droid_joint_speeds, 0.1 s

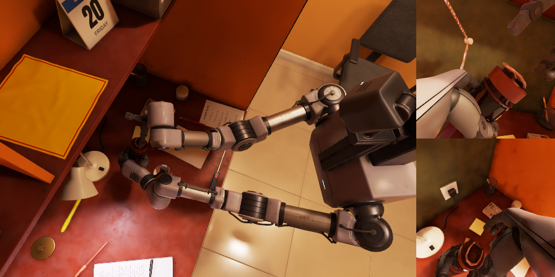R joints 71 -16 51 -27 -113 107, 700 -165 281, 33 33 -89, -10 -92 -38, 85, tips 15 -3 124, 25 97 126, 5 97 125, -15 97 122, -38 93 107. L joints 59 -19 35 54 -40 -10, 743 -146 159, 4 -86 -50, -94 14 -31, 38, tips 16 -15 123, 22 -68 125, 5 -69 125, -13 -75 122, -35 -82 110. Torso joints 339. Base. Camera 616 215 1125, -16 -39 -91, -99 8 14

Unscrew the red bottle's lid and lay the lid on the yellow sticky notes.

[0.19, 0.04, -0.56, 0.25, 0.08, 0.57, 0.29, 0.000, 0.125, 0.010, -0.010, -0.064, 0.010, 0.000, -0.033, 0.000, 0.000, 0.000, 0.000, 0.000, 0.000, 0.000, 0.00, 0.00, 0.00, 0.00, 0.00, 0.00, 0.76, 0.000, 0.000, 0.000, 0.000, 0.000, 0.000, 0.000, 0.000, 0.000, 0.000, 0.000, 0.000, 0.000, 0.000, 0.000, 0.000, 0.000, 0.000, 0.00]
